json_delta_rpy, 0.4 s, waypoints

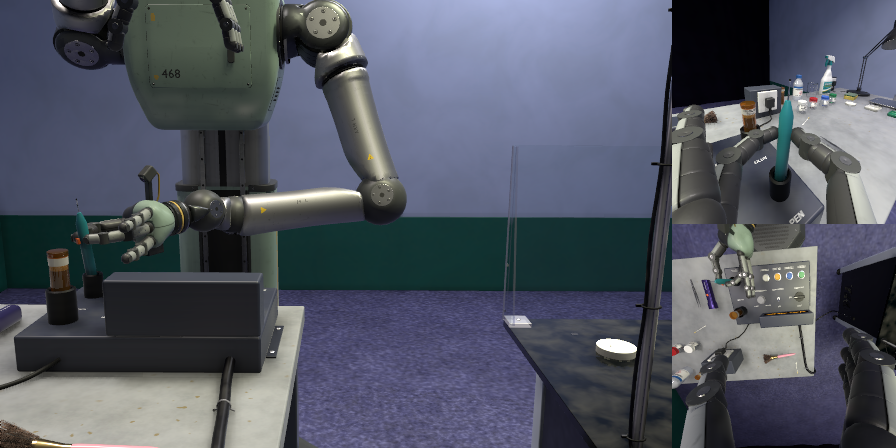R 556 64 425, 0 0 -100, 0 100 0, 126, tips 0 -75 145, 23 74 147, 0 74 147, -23 74 147. L 438 -112 143, 82 -57 -3, -57 -82 -4, 11, tips 0 16 145, 23 -91 138, 0 -13 147, -23 -90 139. Camera 1367 273 352, -98 -1 -20, -1 100 0

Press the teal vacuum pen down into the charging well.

{"left": {"position": {"x": -2.8, "y": 3.6, "z": -0.3}, "rotation": {"roll": -2.2, "pitch": -1.8, "yaw": 0.0}, "grip": 0.00, "thumb": {"thumb_x": 0.0, "thumb_y": -7.9, "thumb_z": -2.8}, "index": {"index_x": 0.0, "index_y": 10.5, "index_z": 5.8}, "middle": {"middle_x": 0.0, "middle_y": 12.8, "middle_z": -5.3}, "ring": {"ring_x": 0.0, "ring_y": 8.0, "ring_z": 4.0}}}
